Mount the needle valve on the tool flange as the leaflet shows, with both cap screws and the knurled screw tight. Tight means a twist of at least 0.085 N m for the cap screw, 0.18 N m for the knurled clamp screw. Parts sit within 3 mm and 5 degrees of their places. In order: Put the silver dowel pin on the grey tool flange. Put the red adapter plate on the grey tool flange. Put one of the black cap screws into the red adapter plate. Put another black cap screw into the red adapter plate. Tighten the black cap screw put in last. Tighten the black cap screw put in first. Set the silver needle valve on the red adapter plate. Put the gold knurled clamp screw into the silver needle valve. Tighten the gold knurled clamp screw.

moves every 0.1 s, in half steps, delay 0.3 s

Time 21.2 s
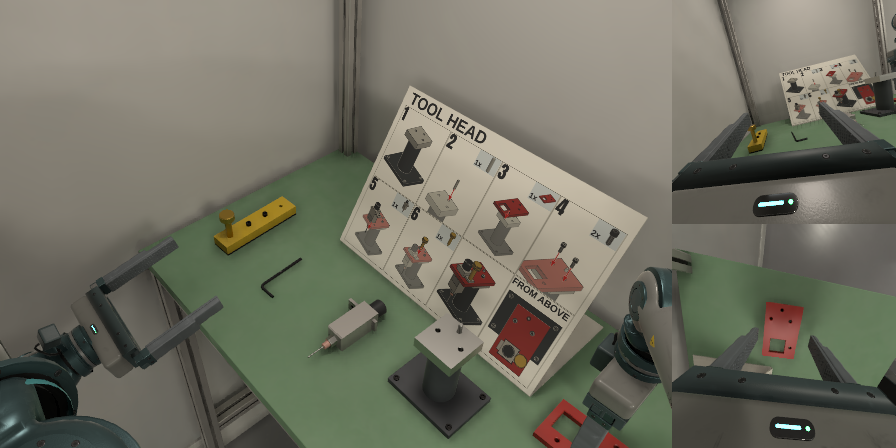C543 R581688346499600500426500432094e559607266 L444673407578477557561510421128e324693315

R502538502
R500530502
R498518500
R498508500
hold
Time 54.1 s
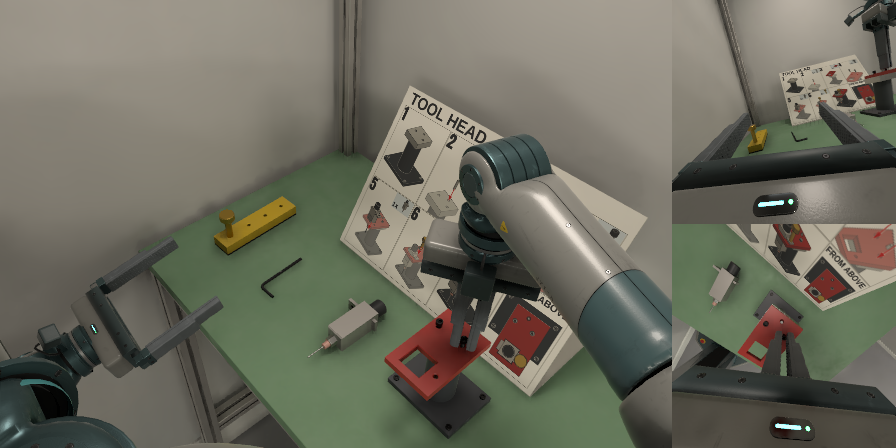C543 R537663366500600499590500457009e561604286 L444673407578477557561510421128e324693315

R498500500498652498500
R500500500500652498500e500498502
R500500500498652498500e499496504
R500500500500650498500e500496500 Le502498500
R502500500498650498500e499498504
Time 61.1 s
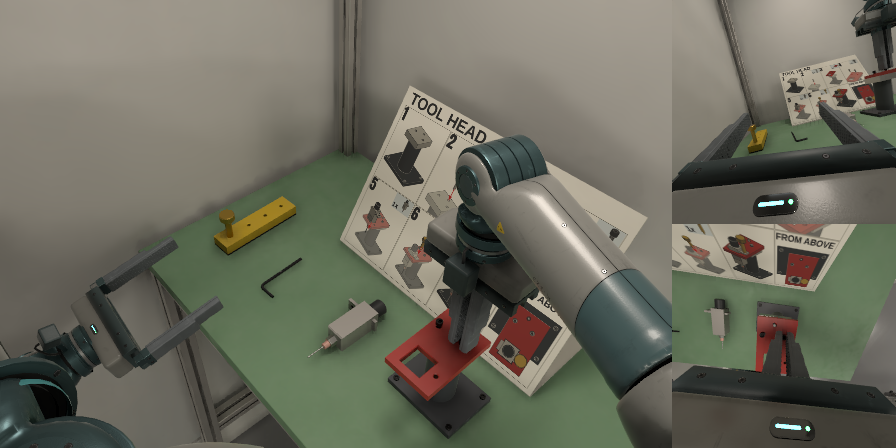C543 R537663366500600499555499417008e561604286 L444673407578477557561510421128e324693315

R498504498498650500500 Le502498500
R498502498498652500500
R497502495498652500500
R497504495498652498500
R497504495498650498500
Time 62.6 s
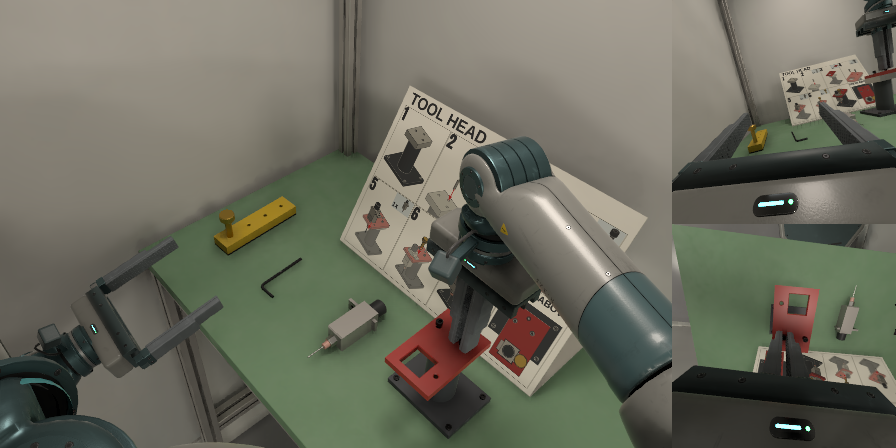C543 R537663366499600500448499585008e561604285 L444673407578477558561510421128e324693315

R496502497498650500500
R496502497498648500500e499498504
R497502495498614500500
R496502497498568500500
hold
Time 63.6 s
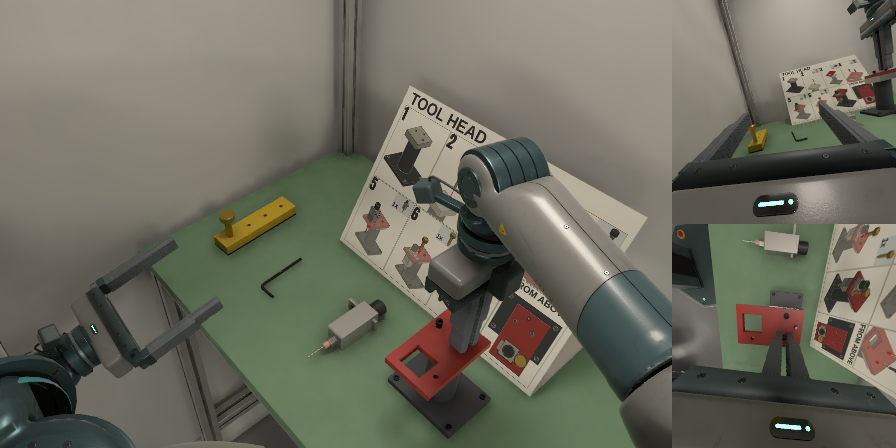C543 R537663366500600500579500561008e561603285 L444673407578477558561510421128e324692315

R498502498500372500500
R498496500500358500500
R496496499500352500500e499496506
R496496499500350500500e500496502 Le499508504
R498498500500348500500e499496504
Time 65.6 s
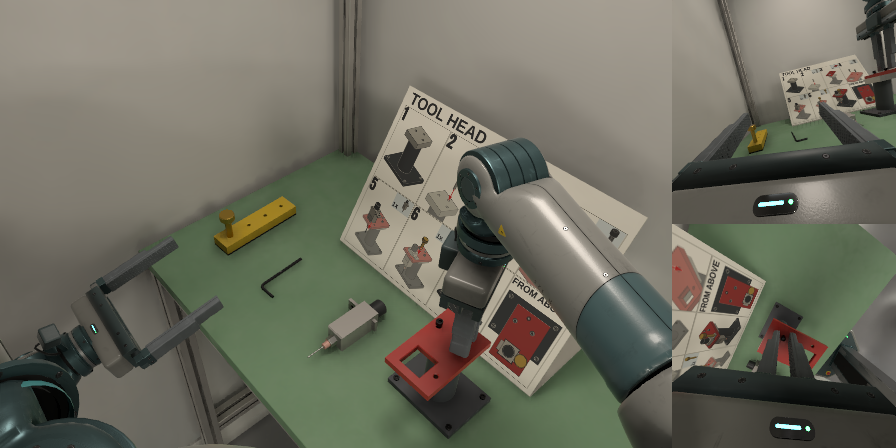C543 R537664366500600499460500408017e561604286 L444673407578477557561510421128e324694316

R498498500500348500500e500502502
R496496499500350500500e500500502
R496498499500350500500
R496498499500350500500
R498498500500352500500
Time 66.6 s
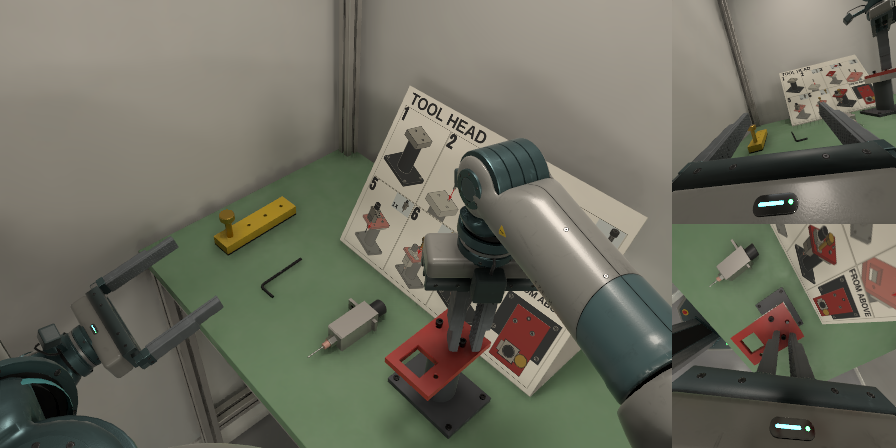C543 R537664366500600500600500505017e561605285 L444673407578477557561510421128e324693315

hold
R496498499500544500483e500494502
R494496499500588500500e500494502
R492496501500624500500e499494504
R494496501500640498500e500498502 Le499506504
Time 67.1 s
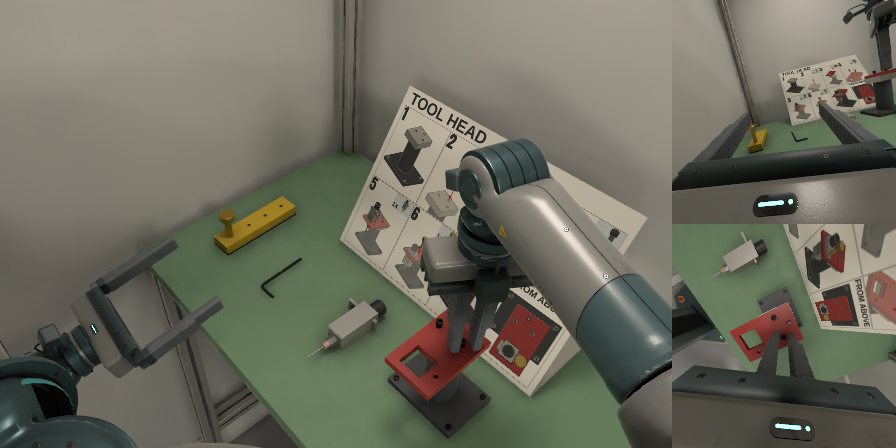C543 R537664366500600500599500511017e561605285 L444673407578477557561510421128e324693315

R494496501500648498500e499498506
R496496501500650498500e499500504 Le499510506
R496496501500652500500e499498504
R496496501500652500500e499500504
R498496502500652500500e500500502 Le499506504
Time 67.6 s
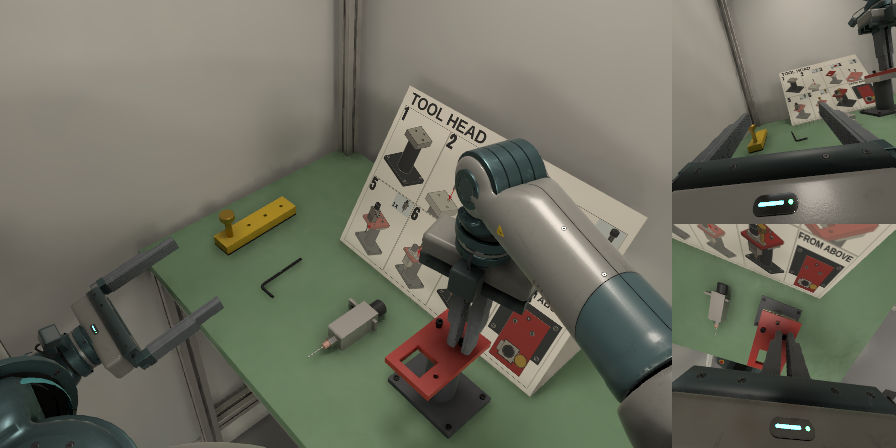C543 R537664366500600499572499431009e561604286 L444673407578477557561510421128e324693315

R498496502500650498500e499500504
R498496502500650498500e500500502 Le499510506
R498496502500650498500e499498504
R498496502500652498500e499498504
R500496502500652498500e500498500 Le499504504
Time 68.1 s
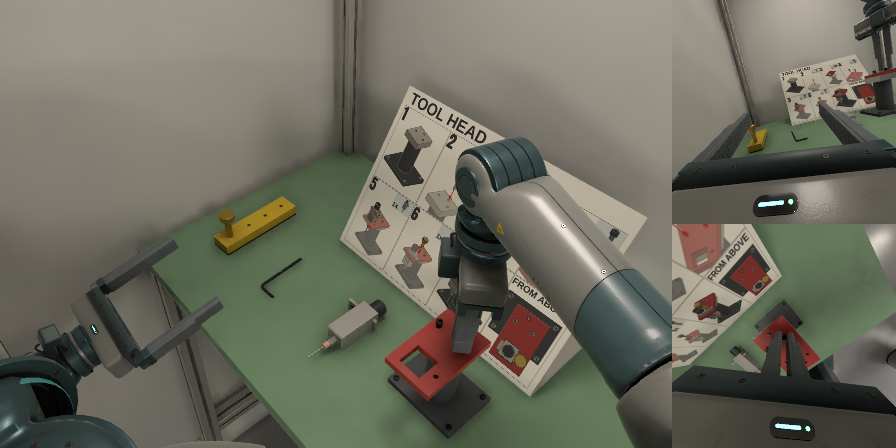C543 R536664366500600499475499403009e561604286 L444673407578477557561510421128e324693315

R500496502500652498500
R500496502500652498500
R500496500500650498500
R500496500500650498500
R500496500500650498500e501496496
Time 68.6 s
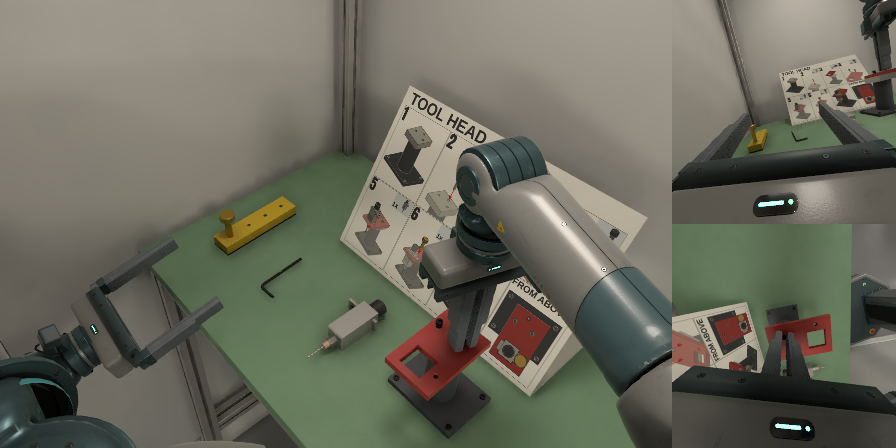C543 R537664367500600499401499485009e561604287 L444673407578477558561510421128e324693315

R498496500500652498500e501494496
R498496500500652498500e501494496
R498496498500652498500e501498496
R496496497500650498500e500498498 Le502502502
R496496497500650498500
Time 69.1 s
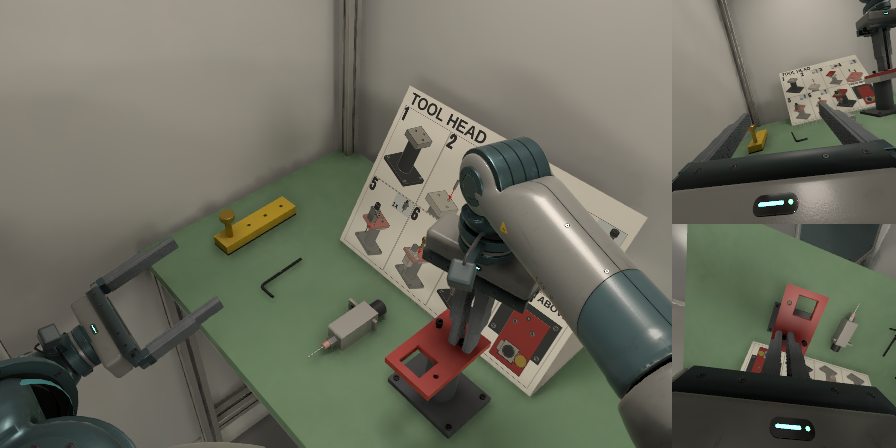C543 R537664366499600499430500572009e561604286 L444673407578477557561510421128e324693315

R496496497500650500500
R496496499500652500500
R496496499500648500500
R496496499498614500500e499496504
R496496499500568500500 Le502502500
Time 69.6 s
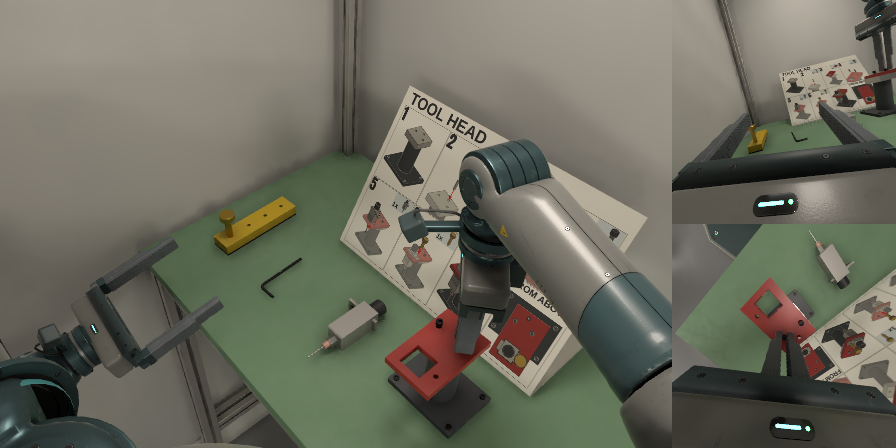C543 R537664366500600500538500592009e561604285 L444673407578477557561510421128e324693315

Re500494502
hold
hold
hold
R496496501500456500515
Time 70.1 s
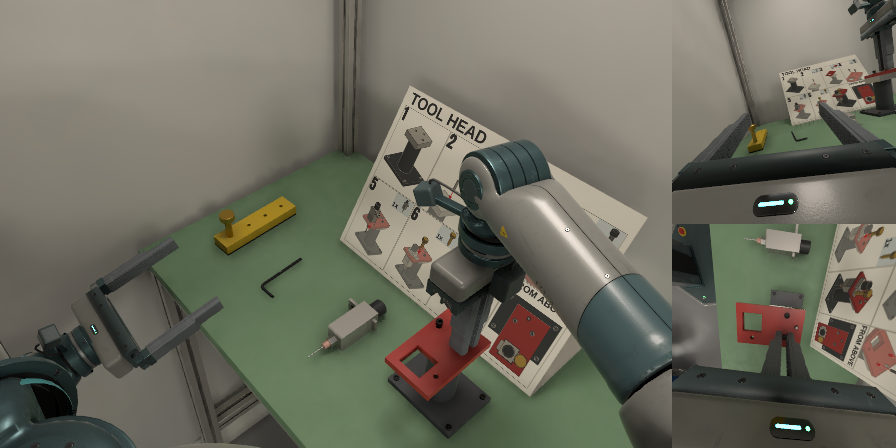C543 R537664366500600500578501562009e561604285 L444674407578477558561510421128e324693315

R496496501500414500508
R496496501500376500500e499496504
R498498500500360500500e500496500 Le502500502
R498498500500352500500e500496502
R496500497500350500500 Le499508506
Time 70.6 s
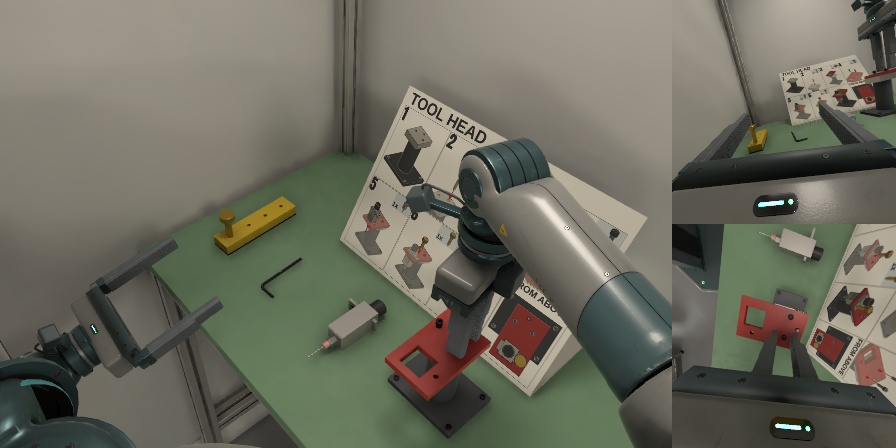C543 R537664366499600500559501581017e561604286 L444673407578477557561510421128e324693315

R496498499500348500500
R496498499500348502500e500500502
R498498502500348502500e500498500 Le500504502
R498498502502350502500e500496500
R496500499502350500500
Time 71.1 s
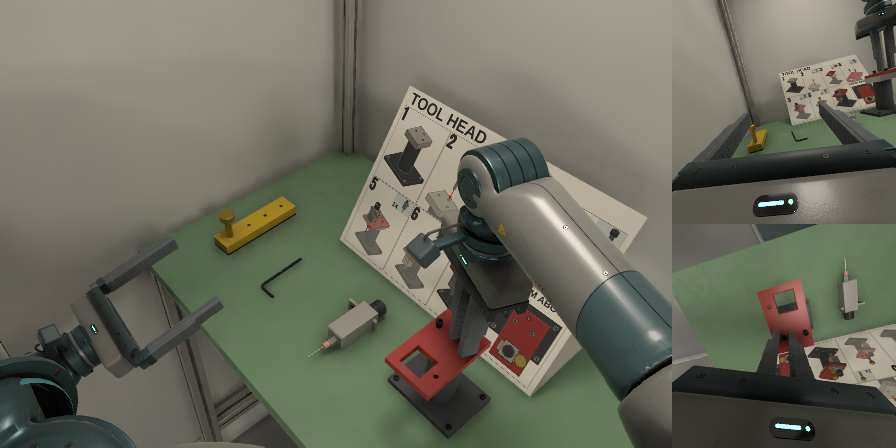C543 R537664366500600499461501592017e561604286 L444673407578477558561510421128e324693315

R498496500502350500500
R498496500500348500500
R498496500500348500500
R496498499500348502500e499498504
R496498497500350502500e500496498
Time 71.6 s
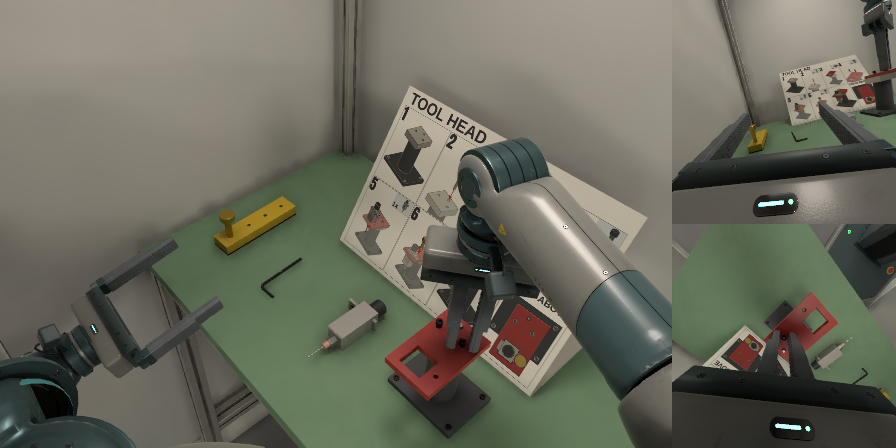C543 R537664366500600499401500511017e561604286 L444673407578477557561510421128e324693315

R498498498500350502500e500496500
R498498498500350500500e500500500
R498498500502348500500e500502498
R498496500502348500500 Le499506504
R498496500500348500500
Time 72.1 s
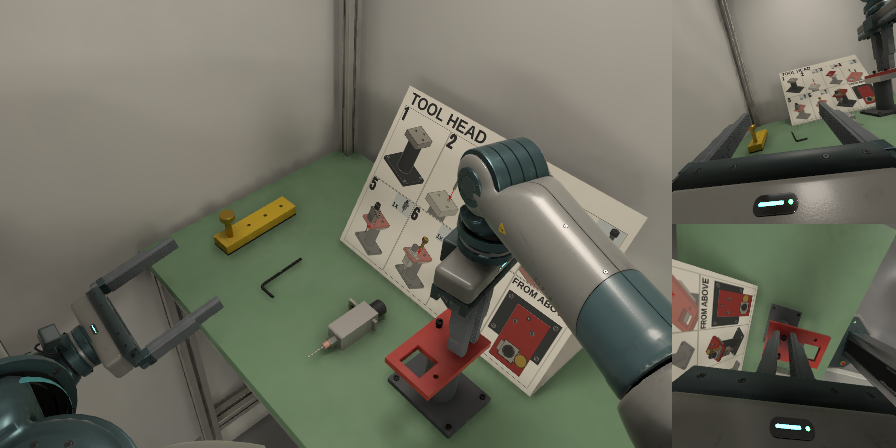C543 R537664366500600499442499419017e561604286 L444673407578477558561510421128e324692315

R496496499500350500500
R496500499500350500500
R496500499500350500500
R496498499500348500500
R496498499500348500500e500498502
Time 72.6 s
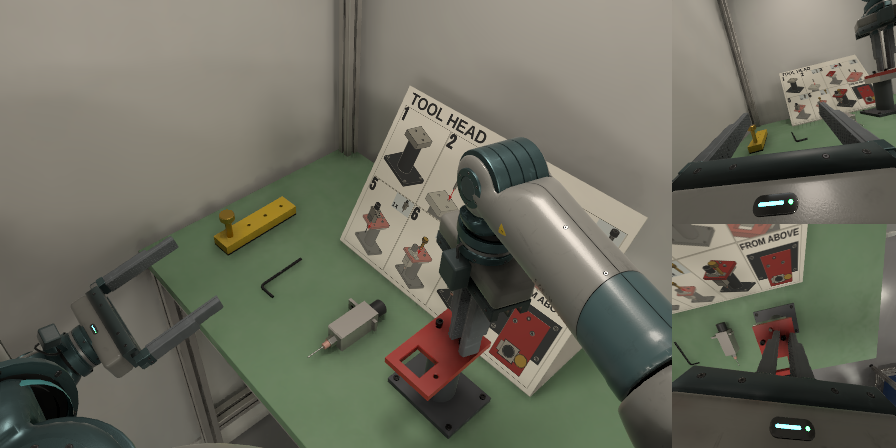C543 R537664366500600500542500409017e561604286 L444673407578477557561510421128e324693315

R496498501500352500500e499496504
R496498501500388500500
R498498500500432500500
hold
hold
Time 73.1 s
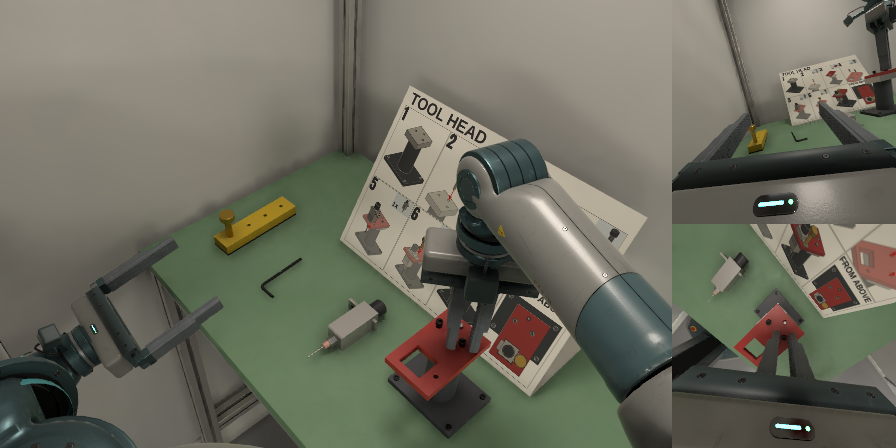C543 R537664366500600500600500491017e561604286 L444673407578477557561510421128e324693315

hold
R496498499
hold
hold
R496498499
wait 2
R496498499500542500483
R496498499500586500500
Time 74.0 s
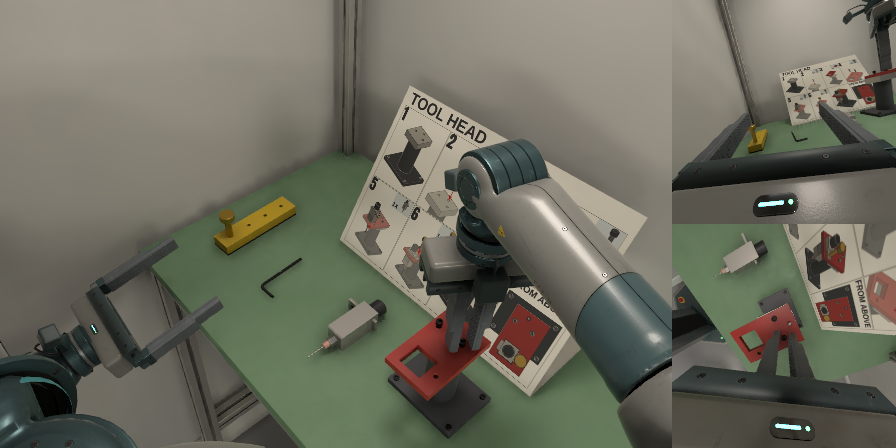C543 R537664366500600500599500511017e561604286 L444673407578477558561510421128e324692315

R498496498500624500500
R498496498500640500500e500496500
R498496498498648500500e499494504
R498496498498650500500e500494502 Le499506504
R498496498498652500500e499496504
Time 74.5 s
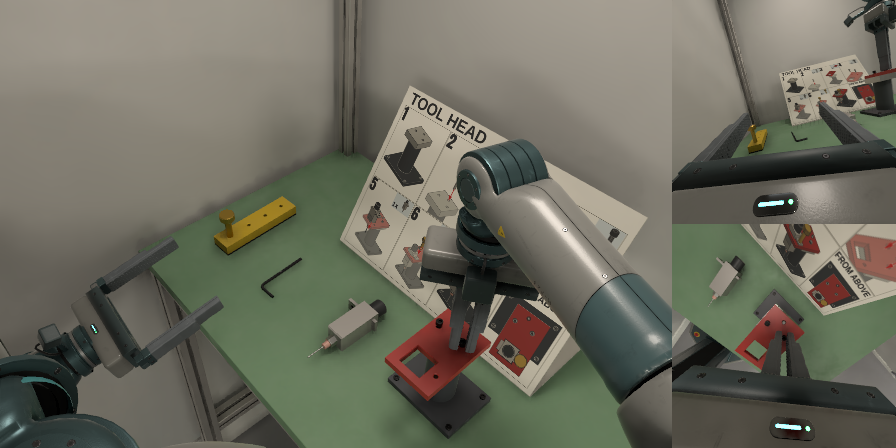C543 R537664366500600500594500466009e561605286 L444673407578477558561510421128e324692315

R498496498500652498500 Le499508504
R498496498498652498500
R498496498498650498500
R498496498498650498500e499496504
R498496498500652498500e500494500 Le500502502
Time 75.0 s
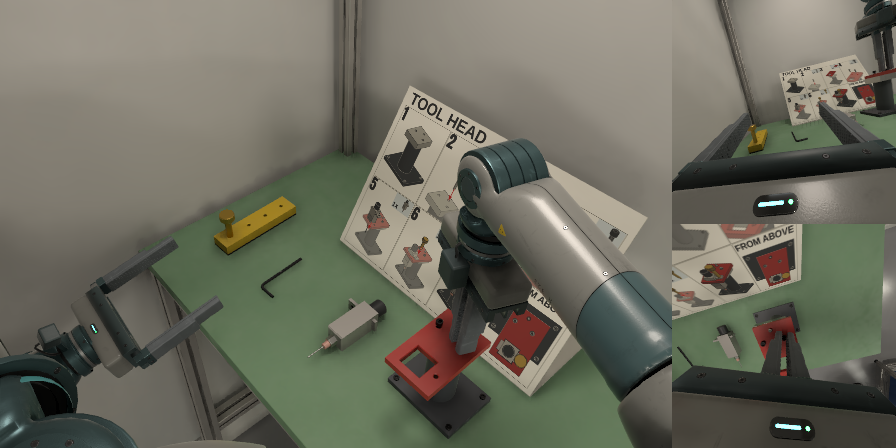C543 R537664366500600500517500401009e561604286 L444673407578477558561510421128e324693315

R498496498500652498500e500494500
R498496498500652498500e500498500
R498496498498650500500e500498502
R498496498498650500500e500498500 Le499502504
R496496497498652500500e500498502
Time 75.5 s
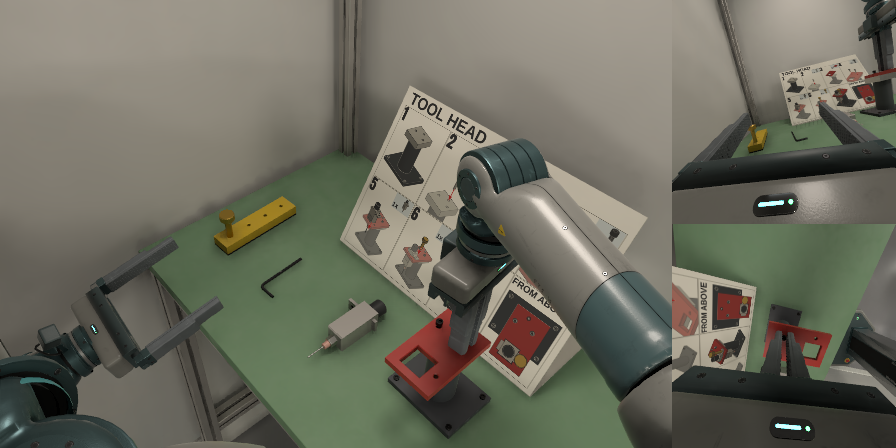C543 R537664366500600500422499437009e561604286 L444674407578477558561510421128e324693315

R496496497498652498500 Le499508506
R496496497498652498500
R497496495498650498500e500498502
R497496495498650498500
R496496497498650500500
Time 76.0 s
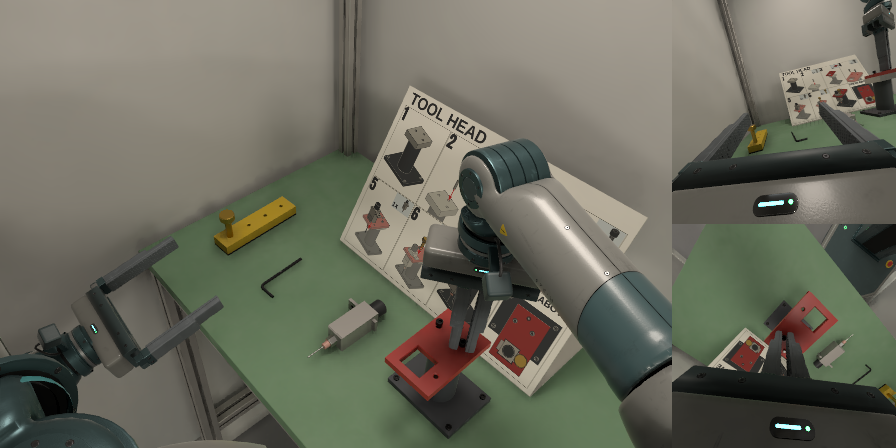C543 R537664366499600500407499537009e561604286 L444673407578477558561510421128e324692315

R496496497498652500500
R494496497498652500500
R494496497498652498500e502496500
R496496497498650498500e500494500 Le499506504
R496496497498648500500e500494502
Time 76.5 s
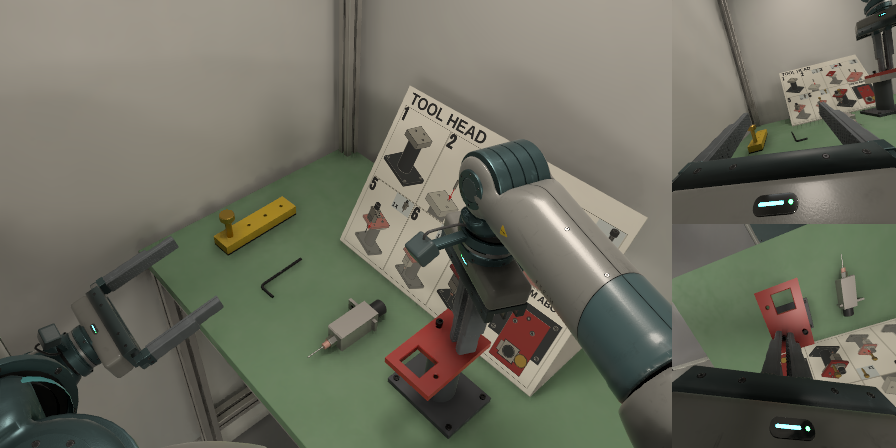C543 R537664366499600500497500600009e561604285 L444673407578477557561510421128e324693315

R496496497500612500500 Le502494500
R496496497500568500500
hold
hold
hold
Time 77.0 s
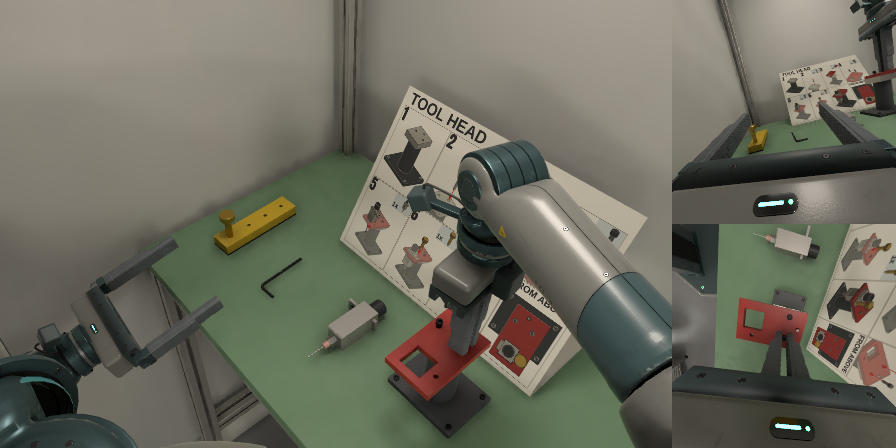C543 R537664366500600500573500568009e561604285 L444673407578477557561510421128e324693315

hold
R496496497498456500514
R496496499500412500508
R496496499500372500500e499496506
R496498501500358500500e499496504
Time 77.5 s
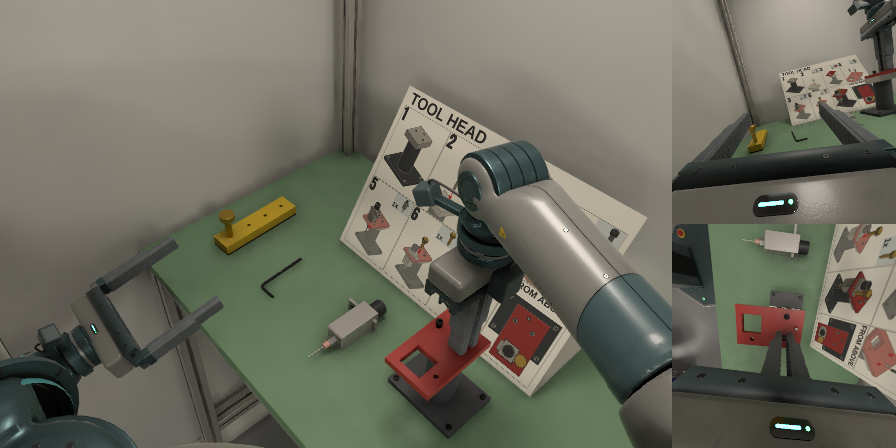C543 R537664366500600500576500565010e561604285 L444673407578477558561510421128e324693315

R498500502500352500500e499496504 Le502502502
R498500502500350500500
R498500500500348500500
R498494500500348500500
R498496500500348502500
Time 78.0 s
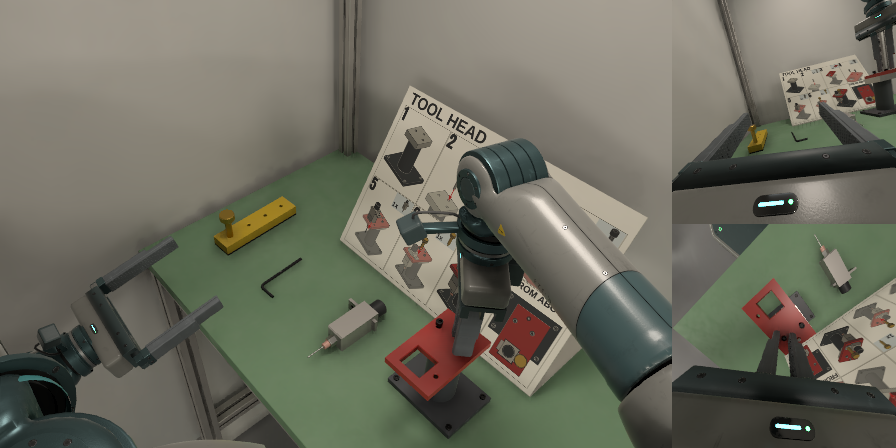C543 R537664366500600500502500600017e561603286 L444673407578477558561510421128e324692315

R498498500500350502500e500498502
R498498500500350502500e500496502
R498498500502350500500e500496498 Le502502500
R498496498502348500500e501500496
R498496498502348500500e501502496
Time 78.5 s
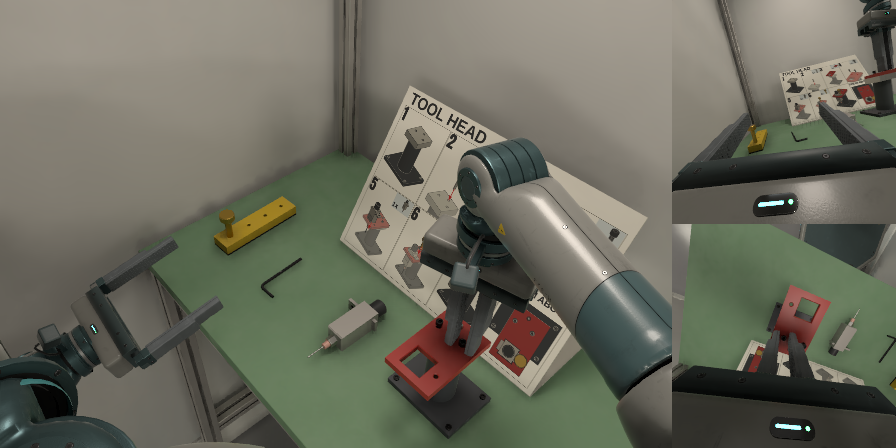C543 R537664366499600499414500550017e561604286 L444673407578477557561510421128e324693315

R498496498500348502500 Le499502504
R498498500500350502500
R498498500500350500500
R498500500500350500500
R498498500500348500500
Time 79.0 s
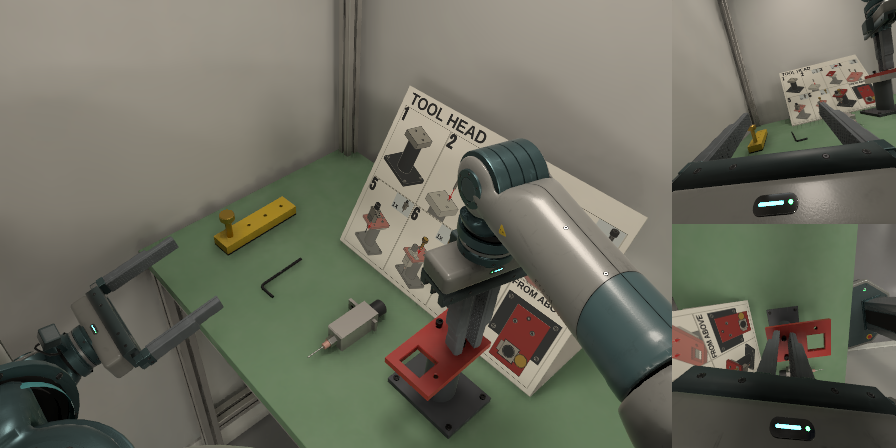C543 R537664366500600499414499449017e561604286 L444673407578477558561509421128e324694316

R496498499500348500500
R496498499500348502500
R496498499500348502500e500498502
R498498500500350500500e500496500
R498498500502350500500e501496496
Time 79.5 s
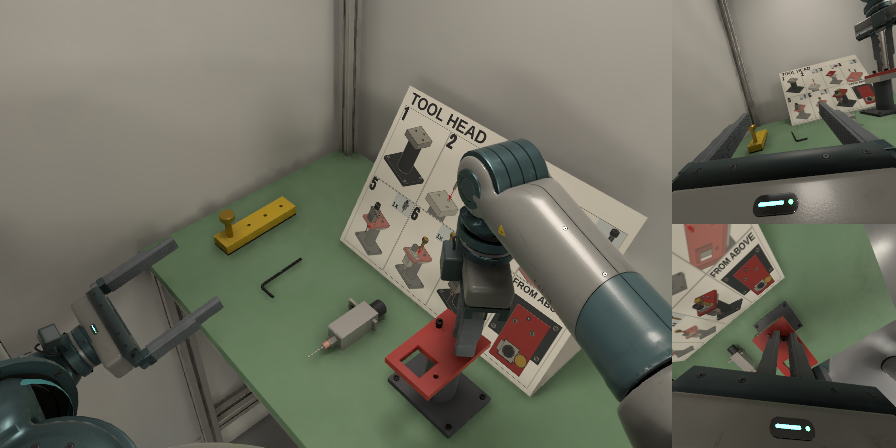C543 R537664366500600499502499400017e561604286 L444673407578477557561510421128e324693315

R496500499500350500500e500498498 Le502504502
R496498499500348500500
R496496499500352500500
R496498499500386500500
R496498499500432500500
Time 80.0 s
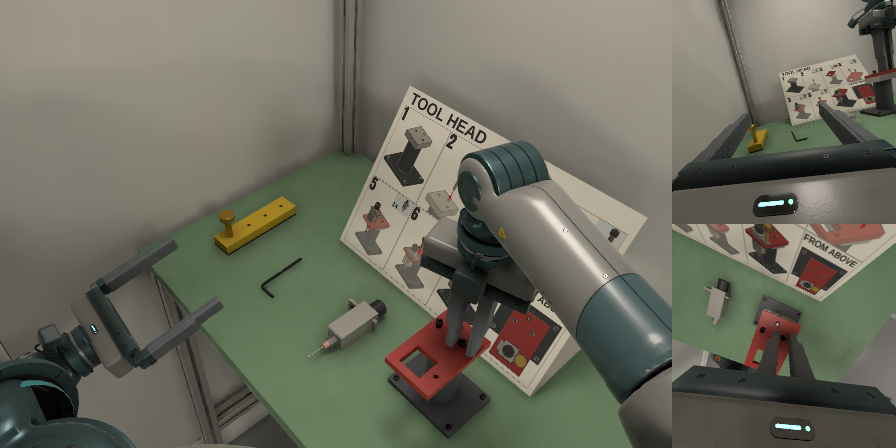C543 R537664366500600500588500453017e561604285 L444673407578477558561510421128e324694315

hold
hold
hold
hold
R498496500500544500483
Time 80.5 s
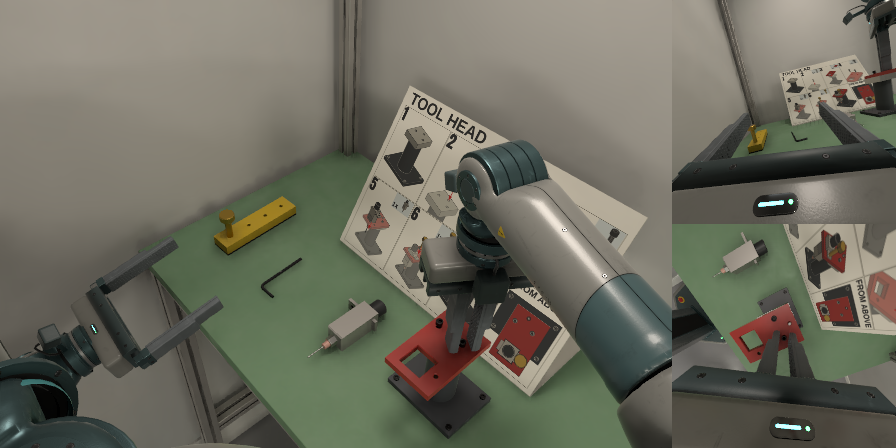C543 R537664366500600500599500512017e561604286 L444673407578477557561510421128e324693315

R498496500500588500500
R498496500500626500500e500496502
R498496500500642500500e500494502
R498494500500648498500e500494502
R498494500498650498500e502496502
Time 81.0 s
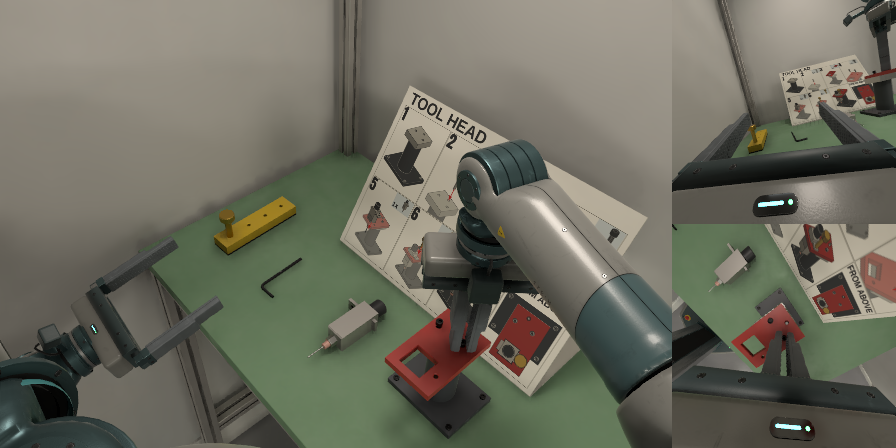C543 R537664366500600500599500485008e561605286 L444673407578477558561510421128e324693315

R498494500498650498500 Le502500500
R498494500500652498500
R498494498500652498500
R498494498500652498500
R498494498500652498500
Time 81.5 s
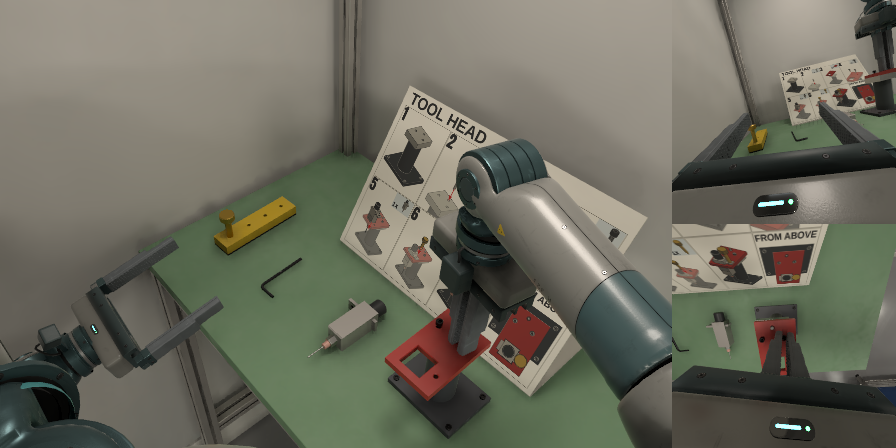C543 R537664366500600499538499407008e561604286 L444673407578477558561510421128e324694316

R498494498500650498500
R498494498500650498500
R498494498500650498500
R498494498498652500500e500498502
R498494498498652500500e500494502
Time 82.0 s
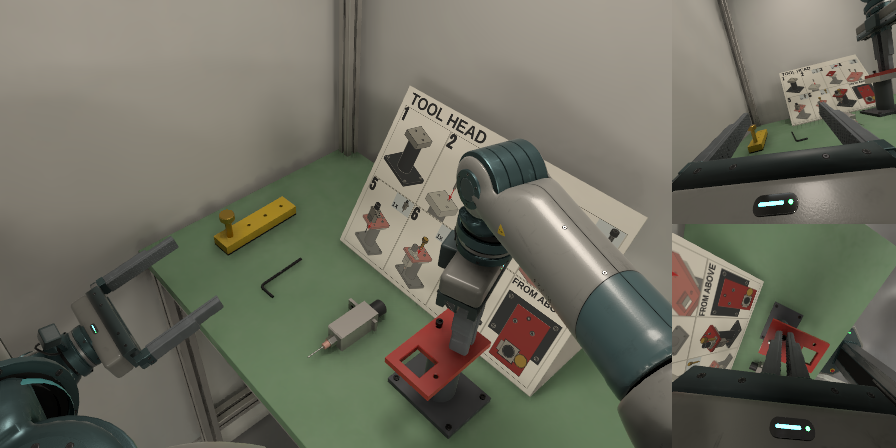C543 R537664366500600499438499422008e561604286 L444673407578477558561510421128e324693315

R498494498498652500500 Le499502504
R498494498498652498500
R498494498498652498500e500498502
R498494498498650498500e500494500 Le499504504
R498494498498650498500e500492502
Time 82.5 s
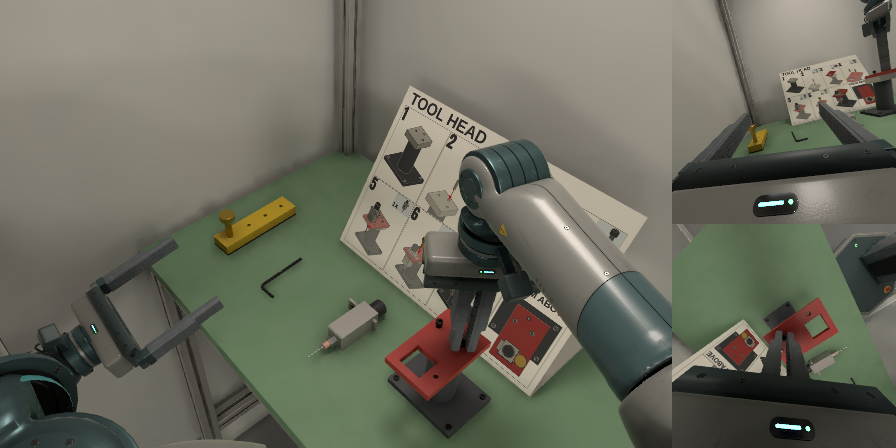C543 R537664366499600499401499516008e561604286 L444673407578477558561509421128e324692315

R498494498498650498500 Le499508504
R500494498498652498500
R500494498498652498500e500498502
R498494498498652498500e500494500 Le499504504
R498494498500652498500e500492500
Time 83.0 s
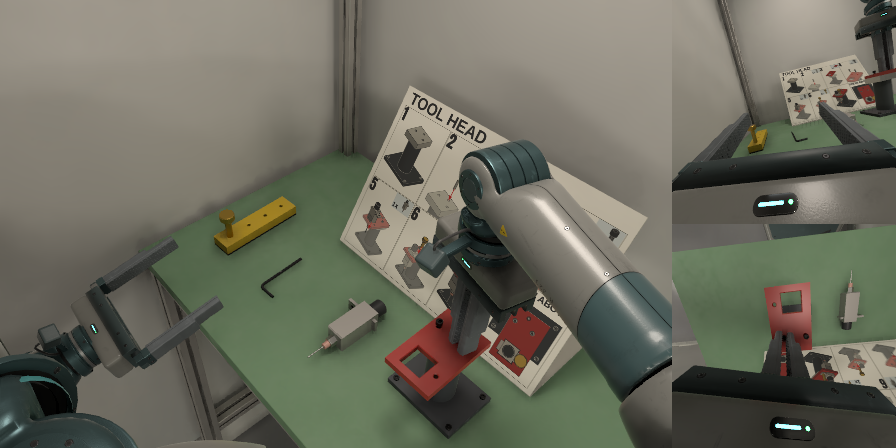C543 R537664366499600500466500594008e561604285 L444673407578477558561510421128e324692315

R498492498500648498500 Le499508504
R498492498498612498500
R498492498498566500500
hold
R498492500500510500500
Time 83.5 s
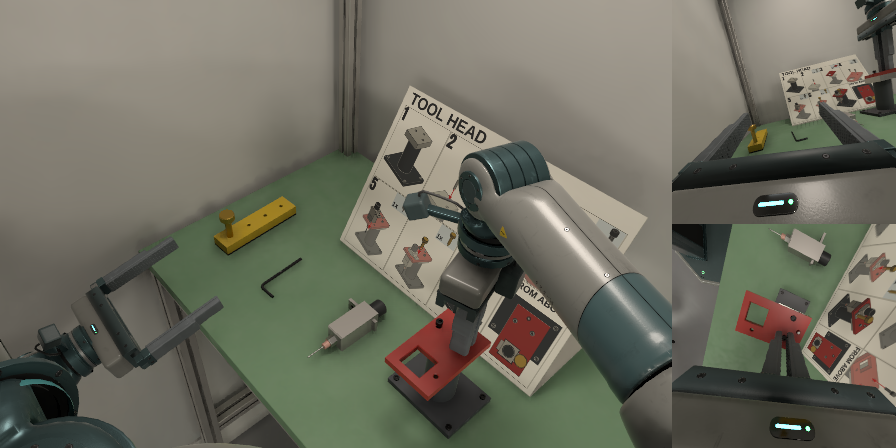C543 R537664366499600500565500576008e561603285 L444673407578477558561510421128e324694315

hold
R498492500500500498500
hold
hold
R498492498500452498514
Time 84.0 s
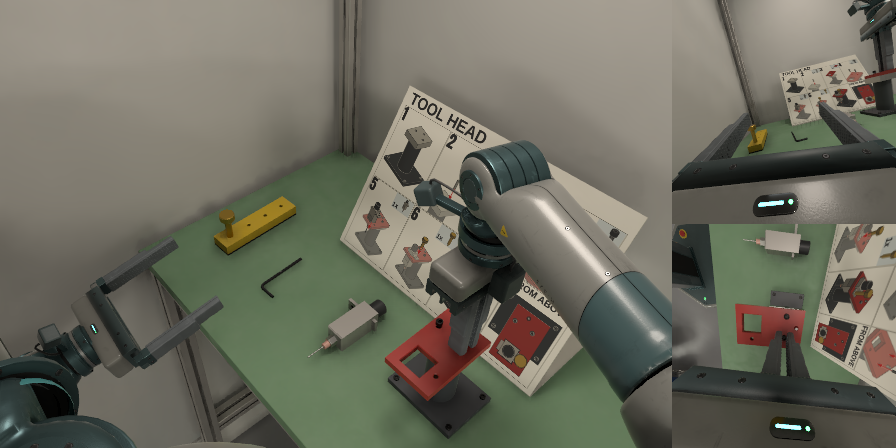C543 R537664366499600500579501562008e561603285 L444673407578477557561510421128e324693315

R498492498500404500509
R498494498500366500500
R498500500500354500500
R498500502500350500500
R498498502500350500500e499498504
R496496499500350500500e500496502 Le502502502
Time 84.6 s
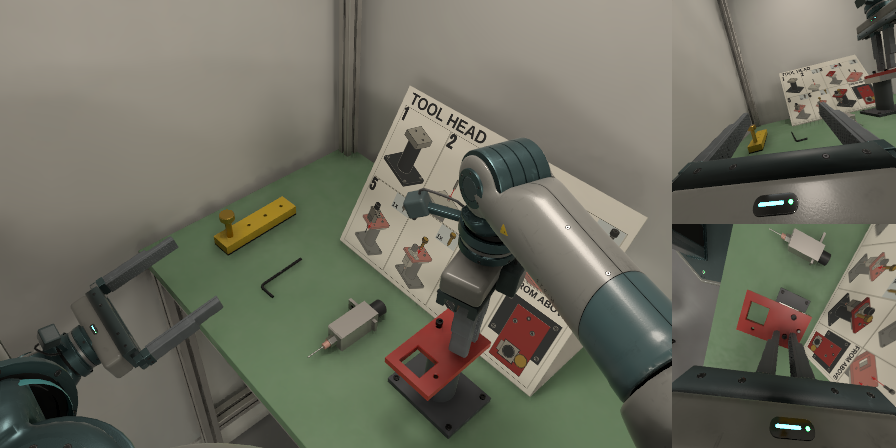C543 R537664366499600500548501587017e561603285 L444673406578477557561510421128e324693315

R496498499502350502500e500496500
R496500499500348502500
R496496499502348502500
R496496499500348500500
R496498499502350500500e500500498
